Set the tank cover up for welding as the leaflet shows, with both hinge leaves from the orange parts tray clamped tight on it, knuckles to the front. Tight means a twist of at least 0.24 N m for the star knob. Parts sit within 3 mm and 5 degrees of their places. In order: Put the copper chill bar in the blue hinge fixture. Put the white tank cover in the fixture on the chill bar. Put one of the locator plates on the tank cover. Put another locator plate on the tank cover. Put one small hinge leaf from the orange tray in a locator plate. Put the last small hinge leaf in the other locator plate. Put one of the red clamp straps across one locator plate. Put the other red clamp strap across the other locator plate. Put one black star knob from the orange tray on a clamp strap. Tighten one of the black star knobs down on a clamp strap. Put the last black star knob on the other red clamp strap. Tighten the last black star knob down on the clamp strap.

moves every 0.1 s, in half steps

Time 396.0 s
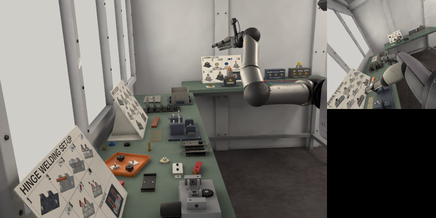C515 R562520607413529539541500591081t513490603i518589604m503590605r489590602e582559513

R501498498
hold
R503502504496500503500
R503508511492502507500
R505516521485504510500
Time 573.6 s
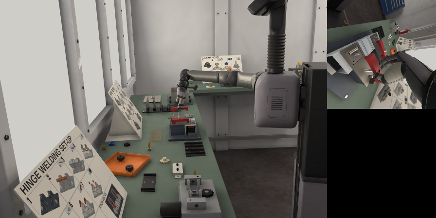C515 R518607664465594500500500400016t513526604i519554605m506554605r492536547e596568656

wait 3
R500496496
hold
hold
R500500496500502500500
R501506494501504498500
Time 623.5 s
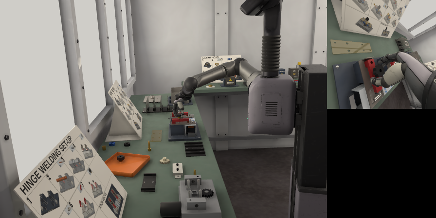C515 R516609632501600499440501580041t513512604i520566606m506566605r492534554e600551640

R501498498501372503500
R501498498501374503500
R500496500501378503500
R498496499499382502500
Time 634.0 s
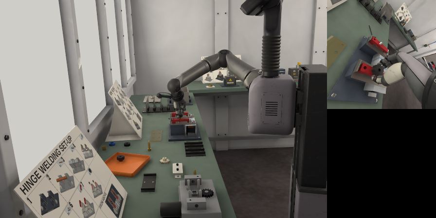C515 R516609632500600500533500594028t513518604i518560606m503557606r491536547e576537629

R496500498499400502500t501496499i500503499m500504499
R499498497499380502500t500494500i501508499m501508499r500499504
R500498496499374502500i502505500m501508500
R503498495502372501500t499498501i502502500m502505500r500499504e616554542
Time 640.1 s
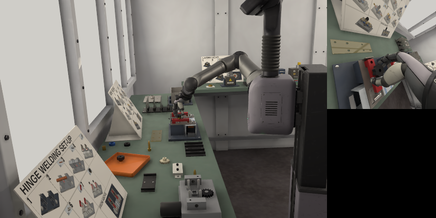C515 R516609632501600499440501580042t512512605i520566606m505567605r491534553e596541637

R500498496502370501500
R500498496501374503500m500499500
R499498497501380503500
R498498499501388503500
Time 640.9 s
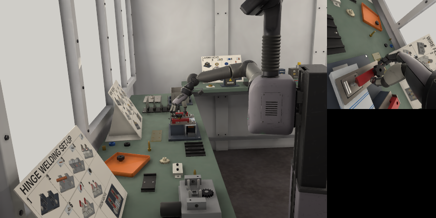C515 R517610632502600500408502461040t513513604i520566606m505566605r491534555e609554641

R497496496499374502500t500502500i500497500m500498500
R497496494498368504500t500505500i500494500m500495500
R495496493496370503500m500495500
R497498494496404503500t500504500i500494500m500495500
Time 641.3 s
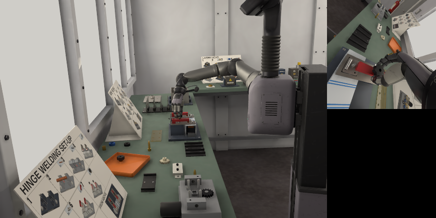C515 R516610633501600501460501408032t513517604i520561606m505562605r491534555e593550639

Rt500503500i500494500m500495500
Rt500499500i500494500m500495500
R504498497502502501500i500499499m500495500
R503498499500522500500t500511498i499493498m500496498
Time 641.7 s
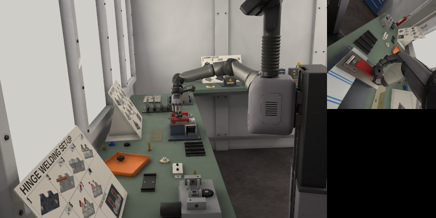C515 R516609632500600500480500402029t513516604i520557606m505557606r491534555e587550638

R503498499500546500500t502526493i498487496m500490496r500500498
R503498499500578500500t504537485i497481493m499484492e575512518
R503498499503606499500t505531488i498483494m499486494r500500498
R501498498501618498500t506533486i497481493m499484493r500500498
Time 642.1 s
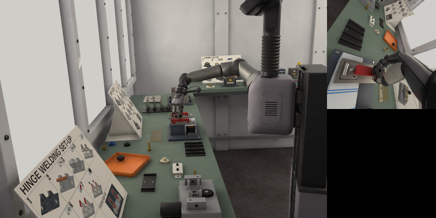C515 R516610632501600501437502423024t511520604i521557605m504557605r491534553e598551640

R502498496500620500500t507534485i497479492r500500498
R502498496499616502500m500483492r500500498
R500498496501610503500r500500498
R500498496500608504500
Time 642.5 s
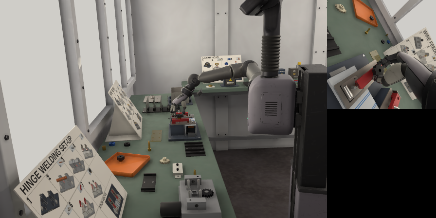C515 R516610632502600500402502481024t511520604i520557605m505557605r491534550e611554641

R500498496501608503500r500501498
R500498496501610503500
R500498496502614501500
R500498496502622501500t508534485r500501498
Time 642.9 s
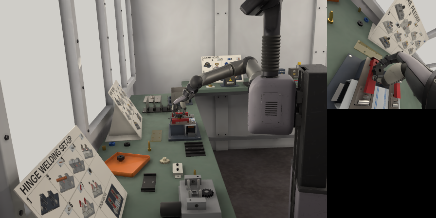C515 R516610633501600499411501546024t511520604i520557605m505557605r491535549e610549640

R500496496502630501500
R498496495502632501500e387432464
R498498495502632501500
R498498495502632501500
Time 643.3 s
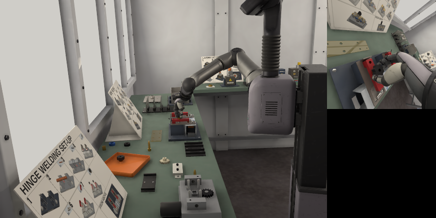C515 R516610633500600499461501592024t512520604i520557605m505556605r491536547e592537634

R498498495503634499500
R497498496503634499500e396496453
R497496496503632499500
R497498496503632499500e423524465
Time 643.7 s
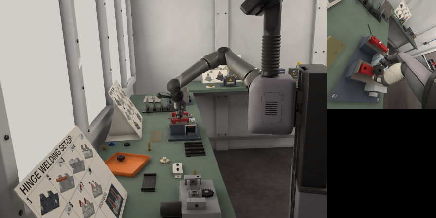C515 R517610632500600499548501588024t512520604i520557605m505556605r491536547e574534626

R497498496501604498500
R497498496500562500500
R497496496
hold
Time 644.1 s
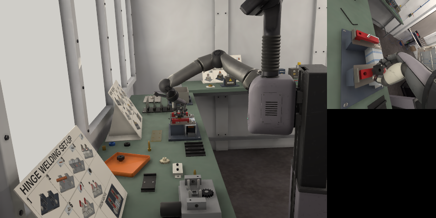C515 R516610632500600500577501564024t512520604i520557605m505556605r491536547e567537623

hold
Rt507533486i497480493m500485494
R497496496500498500500t503517495i499490497m500492497
R497498496500494500500t500499500i501500500m499500500
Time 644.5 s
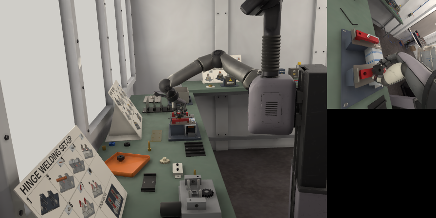C515 R516610632500600500577500564025t512520604i520558605m505557605r491536547e567537623

R496498498500478500500t500498500i500501500m500501500
R496498498500460500500t500497500i500502500m500502500
R496498498502428501500t500497500i499503500m500503500e534486516
R499498497502400501500t500493500i500507500m500507500r500499502
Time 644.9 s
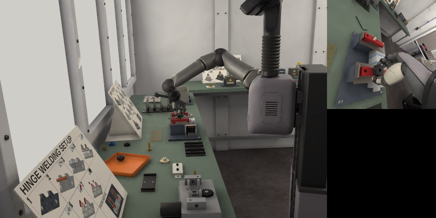C515 R516610632500600500555500584033t512516604i520562606m504561605r491536547e570535624

R499498497500380500500t500495500m501508499r500498505e574488535
R502498496500374500500i500503499m501505499r500498505
R502498496500372500500t501500500m501501500r500499505
R500498496500372500500i500499500r500500504e608526549
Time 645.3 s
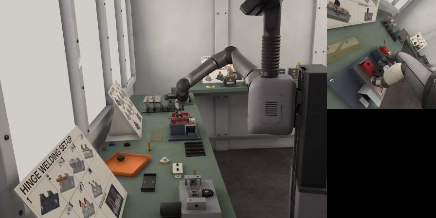C515 R516610633500600499491501600042t512512604i520566605m505567605r491534552e584534631

R500498496500374500500
R502498496502374501500m500499500
R502498496502376501500
R500498496502376501500e590582526
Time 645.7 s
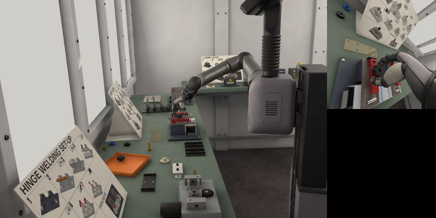C515 R516610632501600499419501558040t513513604i520565605m506566605r491534555e603543638

R500498496500382500500
R499500497499388502500
R498500499501392503500
R497498501501394503500e494518503
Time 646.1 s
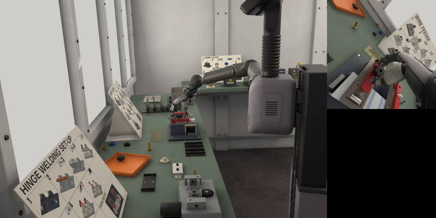C515 R516610632501600499400501502040t513513604i520565605m506566605r491534555e612553641

R500498500502392501500
R500498500500388500500
R499496497499382502500
R496496495498376504500
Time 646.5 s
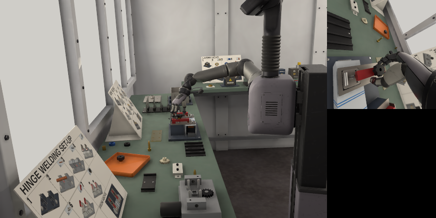C515 R517610633502600501426502433040t513513604i520565605m506566605r491534555e605552641

R497496494498372504500t500504500i500495500m500496500
R497496494497370501500t500505500m500495500
R498498495497378501500i500494500
R498498495497416501500t500504500i500494500m500495500
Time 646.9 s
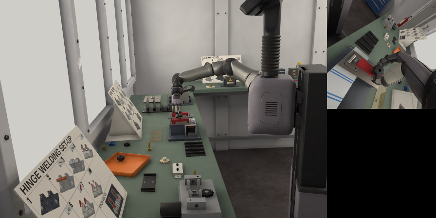C515 R516610632500600500491500400031t513517604i520560606m506561605r491534555e586549637

R500498496499460502500t500500501i500494500m500495500
R502498496500492500500t500499500i500499500
R503498499502506501500m500495500
R503498499500528500500t500503499i499497499m499500500
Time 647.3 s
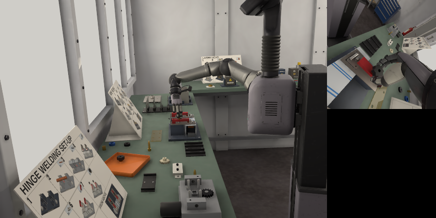C515 R516610632500600500500500400030t513515605i520558606m505557605r491534555e582549636

R501498498500552500500t501516497i499490498m500494498r500500499
R503498499500586500500t502528492i498485496m499489495r500500497e582506524
R503498499503612499500t503528491i498485495m500488494
R503498499502628501500t505530489i497483494m499486494
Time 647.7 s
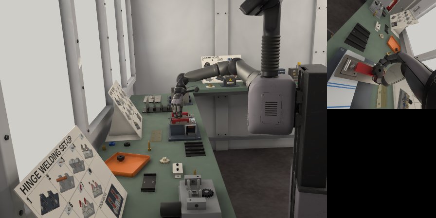C515 R516610632501600501448502414025t510520604i521557606m505557605r491534552e593550639

R502498496500630500500t507533487i497480493m500483493r500500498
R502498496499624502500t507534485i496479492m499482492r500500498e589524507
R500498496499616502500r500500498
R501498494501608503500r500501498e545518501
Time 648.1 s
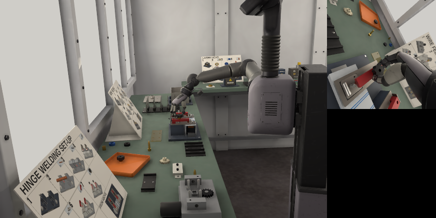C515 R516610632502600500404502472024t511520604i518557606m503556605r491534550e609552641

R500498496501606503500
R500498496501606503500i499478492m501484493r500501498
R500498496501610503500
R500498496501616503500e452444488
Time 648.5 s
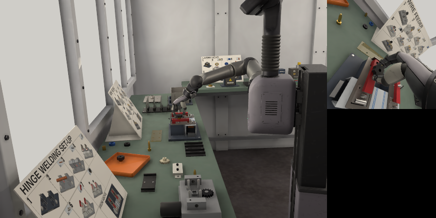C515 R516610632501600499407501536024t511520604i519557606m503556605r491535548e611550640

R500498496502622501500r500501499
R498498495502628501500
R498498495503634499500
R497498496503638499500e375450453
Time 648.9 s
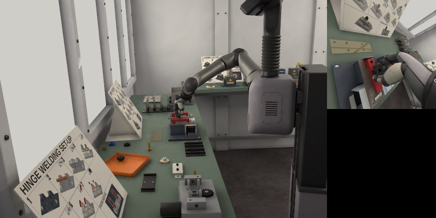C515 R516610632500600499458501591024t511520604i519557606m503556605r491536547e595537635

R497498496503638499500
R497498496503638499500
R497498496503638499500e399506455
R497498496503638499500
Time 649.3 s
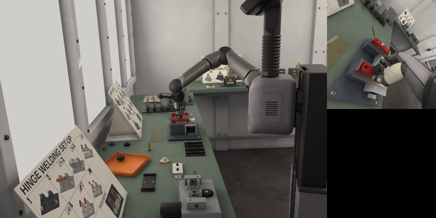C515 R516610632500600499539501592024t511520604i519557606m503556605r491536547e576534627

R498498495501618498500
R498498495501574498500
hold
hold
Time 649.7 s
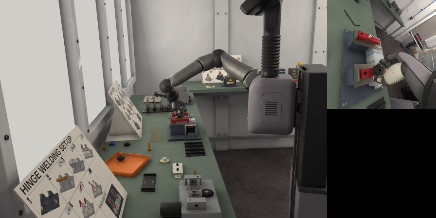C515 R516610632500600500574500567024t511520604i519557606m503556605r491536547e567536623

hold
hold
R497498496500498500500t503520494i499487496m501491496
R497498496500494500500t500502500i500499500m500499500
R497498496500480500500t500499500i500501500m500501500e510500507
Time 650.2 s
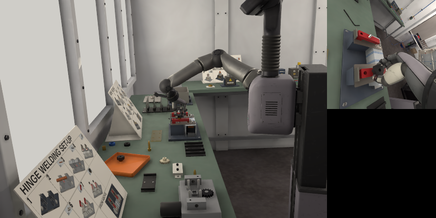C515 R516610632500600500573500568026t512520604i520558606m504557605r491536547e567536623

R498498499500460500500t500497500i499502500m499502500
R498498499500426500500t500497500i499503500m500503500
R498498499500396500500t500493500i500506500m500506500r500499502e560484528
R499498497500376500500i500506499m501508500r500499504
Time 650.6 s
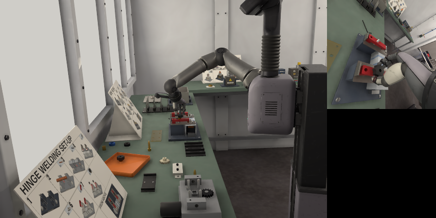C515 R516610632500600500551500586032t512517604i519562606m503561605r491536547e573534626

R502498496500370500500t501497500i501503499m502506499r500498505
R503498495500368500500m502502500r500499505e608514549
R503498495500368500500r500499504
R500498496500368500500
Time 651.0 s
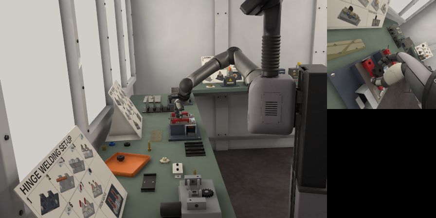C515 R516610632500600499475501597041t512512604i520566605m505567605r491534553e590536634

R500498496502370501500
R500500496501374503500e603582533
R500500496501380503500
R501500498499386502500
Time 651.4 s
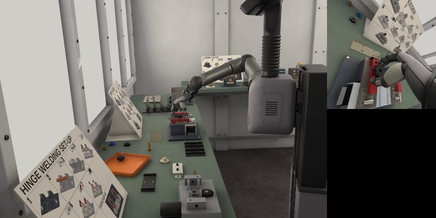C515 R516610632501600499410501543041t513513604i520566605m505566605r491534555e609548640

R498498499502390501500e532548508
R498498499502392501500
R500498500502392501500
R500498500500392500500
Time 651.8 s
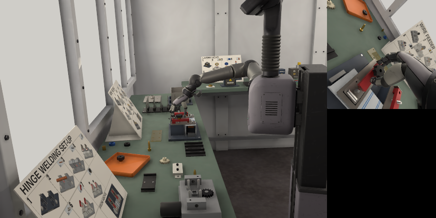C515 R517610632501600500402501479041t513513604i520566605m505566605r491534555e611553641

R500498500499388502500
R497496496499378502500
R496496495498370504500
R497496494496366503500t500502500i500499500m500498500
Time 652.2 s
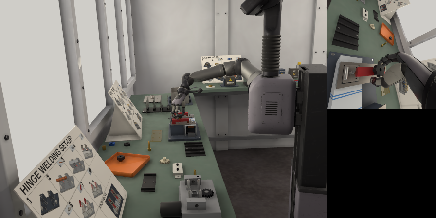C515 R517610633502600501440502420041t513513604i520566605m505566605r491534555e599550640

R497498494496366503500t500505500i500495500m500495500
R498498495497368501500m500495500
R498498495499402502500t500504500i500496500m500495500
R500498496500446500500t500504500i500496500m500495500
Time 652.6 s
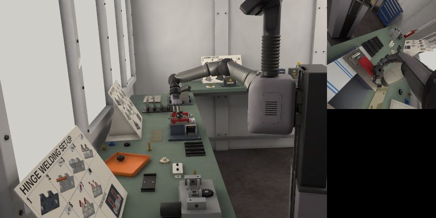C515 R516610632500600500511500401032t513517604i520561605m505561605r491534555e579549635

R502496496500484500500i500496500m500495500
R504498497500500500500t500499500i500496500m500495500
R503498499500520500500t500503500i500499500m500499500e519508510
R503498499501542498500t501518496i499493499m500493497r500500499
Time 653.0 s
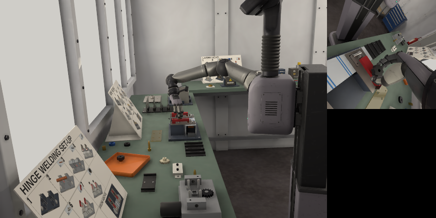C515 R516610632500600500516500401029t512516605i520558605m505557606r491534555e578550634

R503498499503574499500t503532489i498487496m500487494r500500497
R503498499502602501500t505537484i498483494m499483492
R502498496500620500500t506535485
R502498496499628502500t507536484i497481493m499481491r500500498
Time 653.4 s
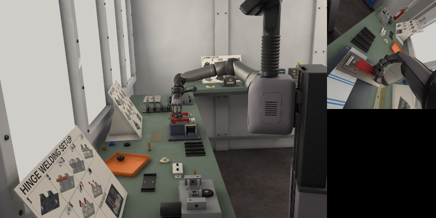C515 R516610632501600501463501407024t510521604i521558605m504557605r491534552e592550639

R502498496499626502500t508535484m500481492r500500498
R502498496499622502500r500500498e593522509
R501498494499616502500i498480493r500501498
R501498494499610502500
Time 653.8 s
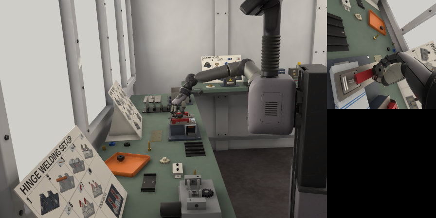C515 R516610633502600501410502457024t511521604i519558605m504556605r491534550e608552641

R499498493499606502500e536518501
R499498493501608503500r500501498e519526503
R499498493501610503500
R499498493501618503500e467476498
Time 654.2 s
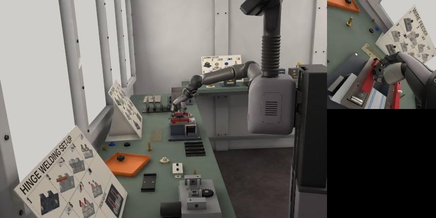C515 R516610633501600499402501520024t510521604i520558605m504556605r491535548e612555641

R499498493502622501500
R498498495502628501500
R498498495502628501500
R498498495504616502500t509535483r500501500
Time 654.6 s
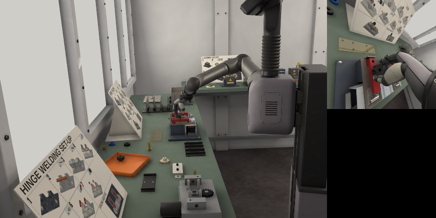C515 R516610633501600499442501582024t510521604i520558605m504556605r491536547e598544638

R497498494504596502500
R497496494502564501500
hold
R497498496
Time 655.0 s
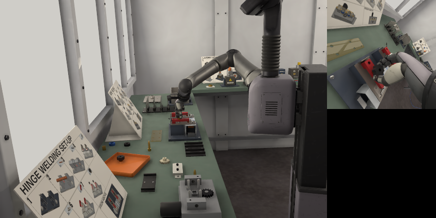C515 R516610632500600500482500598023t510521604i520558605m504557605r491536547e587538634

hold
Rt511535484m500481491
hold
R497496496500516500500
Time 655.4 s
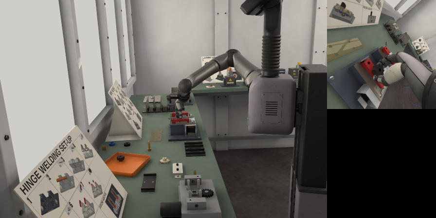C515 R517610632499600500484500599024t510521604i520558605m505557605r491536547e586538633

R496496495500538500500
R496498495500552500500
R496498495501556498500
R496498495500554500500t512535483i497480493e459502483
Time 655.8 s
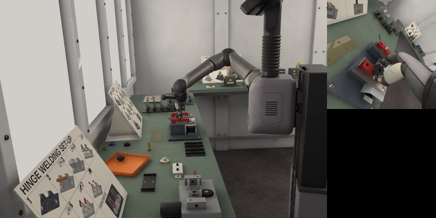C515 R516610632500600500509500600024t510521604i520557605m505557605r491536547e580536631

R497498496500550500500
R497496496500544500500
R497496496500540500500
R497498496500536500500
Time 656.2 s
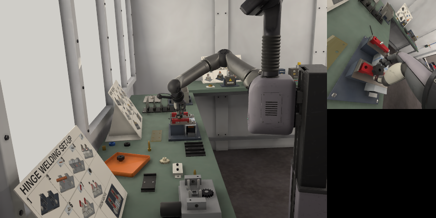C515 R516610632500600500538500593023t509521604i520557605m505557605r491536547e575537628

R497498496500534500500
R497498496500532500500t514536483
R497498496500530500500
R497498496500526500500
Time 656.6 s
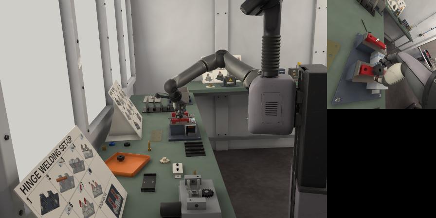C515 R516610632500600500552500585023t508521604i521557605m505557605r491536547e572537626

R497498496500524500500t516536483e488510498
R497498496500522500500
R497498496500522500500
R497496496500522500500t518536482i496480492m499479490
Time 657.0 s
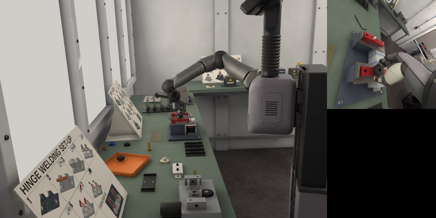C515 R516610632500600500563500577023t508521604i521557605m506557605r491536547e570539626

R497498496500520500500
R497498496500516500500
hold
hold
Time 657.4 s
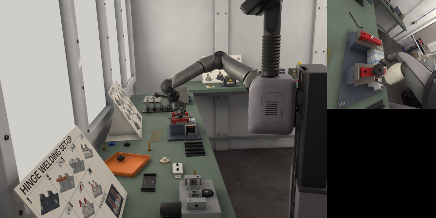C515 R516610632500600500568500573024t508521604i520557605m508557605r491536547e569539625

hold
Rt513525491i498487496m497485494
Rt504506499i499497499m499496499
Rt500499500i500501500m500501500
Rt501497500i499502500m501502500
R499498497t502496500i499503500m501502500
